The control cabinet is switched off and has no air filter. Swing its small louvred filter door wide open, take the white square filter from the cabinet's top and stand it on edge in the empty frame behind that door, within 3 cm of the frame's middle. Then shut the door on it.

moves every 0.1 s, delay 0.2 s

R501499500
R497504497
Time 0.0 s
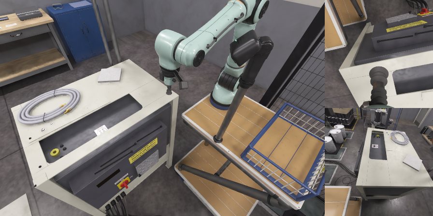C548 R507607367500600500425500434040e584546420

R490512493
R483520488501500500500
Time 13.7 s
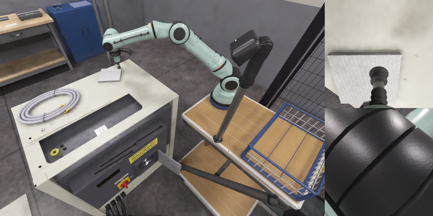C548 R428647473501600500531499405040e520586456

hold
R501499499
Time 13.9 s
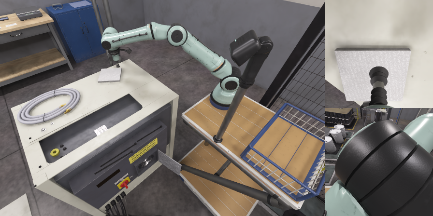C548 R427647475500600500532500405040e519588457

hold
hold
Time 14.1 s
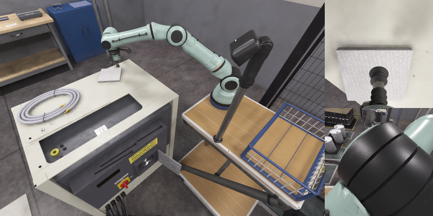C548 R427647475500600500532500405040e519588457

hold
hold
R501498499
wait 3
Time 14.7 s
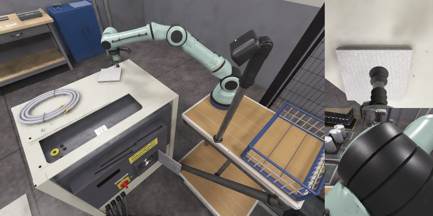C548 R427647475500600500532500405040e519588457

R496507500500500500460
R490515502
R488520502
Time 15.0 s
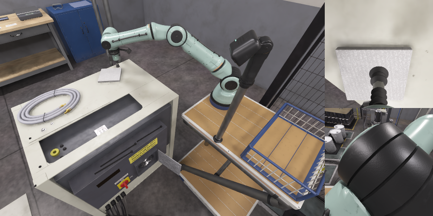C548 R426647475500600500532500405040e518589457

R489519502
R492516501
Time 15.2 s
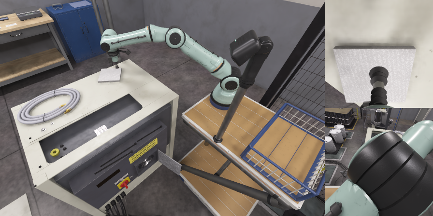C548 R424650476500600500532500405040e516592457

R496513500
R499511500
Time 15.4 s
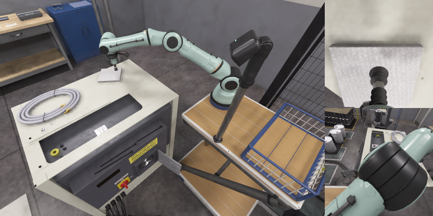C548 R421656476500600500532500405000e512598457

R500510500
R500509500
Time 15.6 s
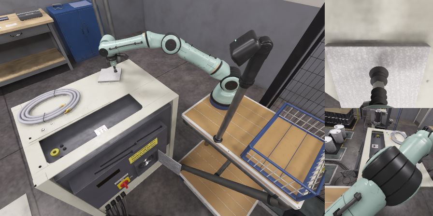C548 R420659476500600500532500405000e512600457

R501508500
R502505500
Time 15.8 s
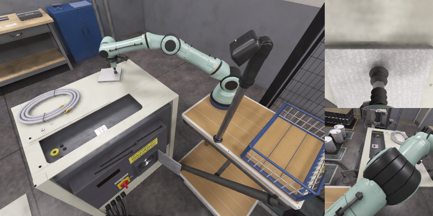C548 R420661476500600500532500405000e512600457

hold
hold
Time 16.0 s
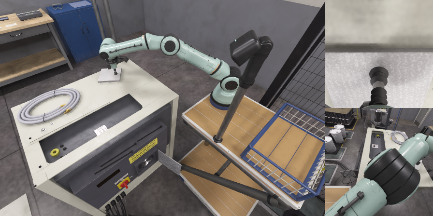C548 R420663476500600500532500405000e511601458

R506490499
R511476497
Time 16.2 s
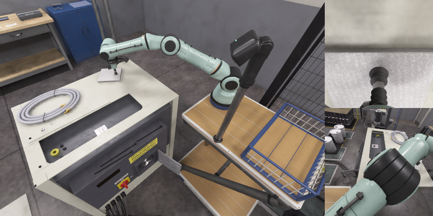C548 R420663477500600500532500405000e511601458

R516465494
R519463491501499500500
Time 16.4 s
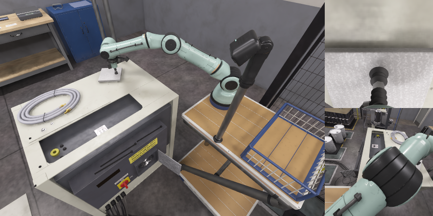C548 R422658476500600500532500405000e514596457

R519466486503497499500
R519473479505496498500
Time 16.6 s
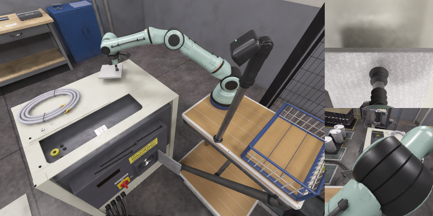C548 R426650474500600500532501405000e518589457

R520481470507494497500
R520486463508492496500
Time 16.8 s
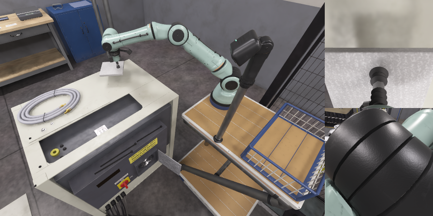C548 R430644470501600504535503407000e522582453

R521489457510491496500
R522491454511490496500
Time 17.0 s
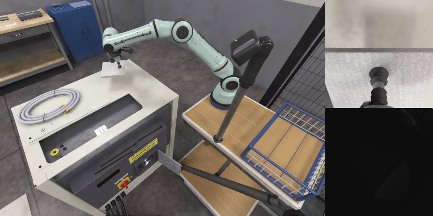C548 R434641461503599510541508409000e526577448

R522492452511489496500
R522493451511489495500
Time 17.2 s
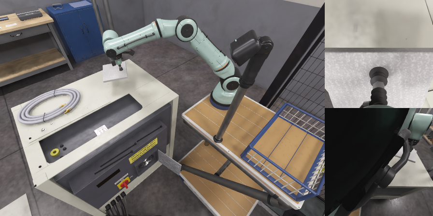C548 R438640454505598517546513412000e527575445

R523492452511490495500
R523492452511490495500
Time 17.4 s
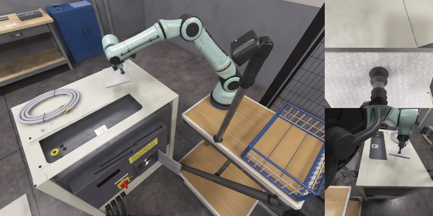C548 R442638443506596526554518418000e531571438

R522493452511489495500
R522493452511489496500
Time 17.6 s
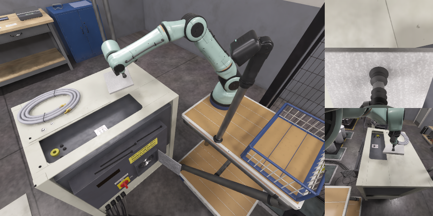C548 R447637432508594534561523424000e534569432

R523492452511490496500
R523492453511490495500
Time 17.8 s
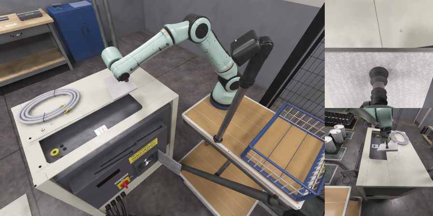C548 R453635419507589545570528434000e537567423

R522493453511489495500
R522493453511489496500
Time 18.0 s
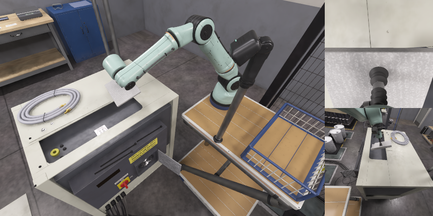C548 R457633410507586551575530440000e539567420

R523493453511490496500
R523493453511490495500
